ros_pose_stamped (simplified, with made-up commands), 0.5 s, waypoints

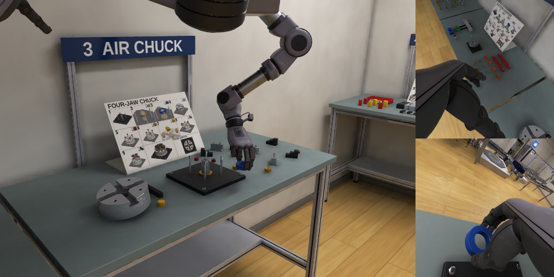R -52 -179 933, 0 -1 -100, -30 95 0, 48, tips 14 12 125, 23 76 126, 5 75 125, -12 41 58, -27 38 54. L 447 346 1383, -5 -59 -81, -78 -48 40, 96, tips 15 12 123, 26 -105 124, 5 -106 125, -16 -106 122, -40 -102 103. Base. Camera 107 1029 1410, -2 -95 -30, -100 2 1
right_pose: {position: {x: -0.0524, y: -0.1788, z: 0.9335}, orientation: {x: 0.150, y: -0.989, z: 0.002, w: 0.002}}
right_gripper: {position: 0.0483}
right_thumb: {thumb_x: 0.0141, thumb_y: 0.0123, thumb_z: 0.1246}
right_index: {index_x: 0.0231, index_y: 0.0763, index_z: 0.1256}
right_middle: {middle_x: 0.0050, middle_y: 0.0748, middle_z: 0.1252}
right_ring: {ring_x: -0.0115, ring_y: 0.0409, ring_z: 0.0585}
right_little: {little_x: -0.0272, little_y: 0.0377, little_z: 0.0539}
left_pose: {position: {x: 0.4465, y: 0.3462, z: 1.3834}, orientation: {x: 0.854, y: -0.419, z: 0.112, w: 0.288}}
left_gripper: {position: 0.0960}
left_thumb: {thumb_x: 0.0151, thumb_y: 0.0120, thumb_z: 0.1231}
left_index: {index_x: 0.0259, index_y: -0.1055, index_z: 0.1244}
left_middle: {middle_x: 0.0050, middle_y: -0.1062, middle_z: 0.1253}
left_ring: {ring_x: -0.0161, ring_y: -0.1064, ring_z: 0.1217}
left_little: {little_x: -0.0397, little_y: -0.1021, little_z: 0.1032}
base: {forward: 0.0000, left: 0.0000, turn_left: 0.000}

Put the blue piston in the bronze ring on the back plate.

right_pose: {position: {x: 0.0716, y: -0.2323, z: 0.9778}, orientation: {x: 0.260, y: -0.966, z: 0.003, w: 0.002}}
right_gripper: {position: 0.0340}
right_thumb: {thumb_x: 0.0186, thumb_y: 0.0551, thumb_z: 0.1124}
right_index: {index_x: 0.0212, index_y: 0.0539, index_z: 0.1204}
right_middle: {middle_x: 0.0050, middle_y: 0.0534, middle_z: 0.1179}
right_ring: {ring_x: -0.0116, ring_y: 0.0421, ring_z: 0.0560}
right_little: {little_x: -0.0272, little_y: 0.0390, little_z: 0.0514}
left_pose: {position: {x: 0.4469, y: 0.3463, z: 1.3827}, orientation: {x: 0.854, y: -0.421, z: 0.114, w: 0.285}}
left_thumb: {thumb_x: 0.0150, thumb_y: 0.0119, thumb_z: 0.1231}
left_index: {index_x: 0.0259, index_y: -0.1054, index_z: 0.1244}
left_little: {little_x: -0.0397, little_y: -0.1020, little_z: 0.1032}
base: {forward: -0.0001, left: -0.0001, turn_left: 0.000}
